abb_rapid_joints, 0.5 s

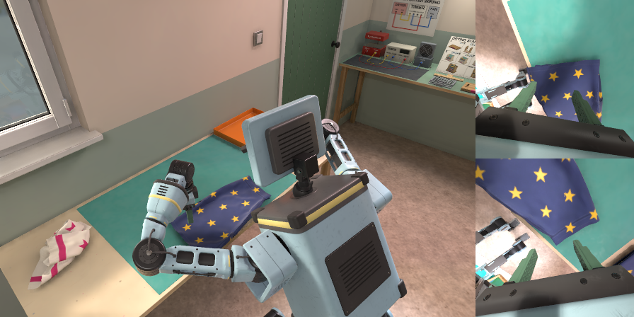R joints 142 28 -82 107 -76 99 11, 469 -88 180, 10 1 -99, 93 -35 9, 70. L joints 141 60 -79 113 108 -109 -51, 447 300 184, 0 0 -100, 95 -31 0, 70. Torso joints 287. Base. Camera -402 683 1091, 65 -48 -58, -61 -80 -2
T_ROB_R: MoveAbsJ [142.5,28.2,-82.3,106.6,-75.7,98.9,10.6], vmax, fine, tool0;
T_ROB_R: g_MoveTo 70.4;
T_ROB_L: MoveAbsJ [140.8,60.0,-79.1,112.9,108.2,-109.2,-51.4], vmax, fine, tool0;
T_ROB_L: g_MoveTo 69.7;
Set_torso [287.3];
Set_base [0.0,0.0,0.0];

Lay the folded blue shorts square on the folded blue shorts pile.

T_ROB_R: MoveAbsJ [145.7,20.8,-82.6,94.0,-69.7,102.8,23.5], vmax, fine, tool0;
T_ROB_L: MoveAbsJ [146.2,51.6,-84.3,97.4,107.5,-110.4,-68.4], vmax, fine, tool0;
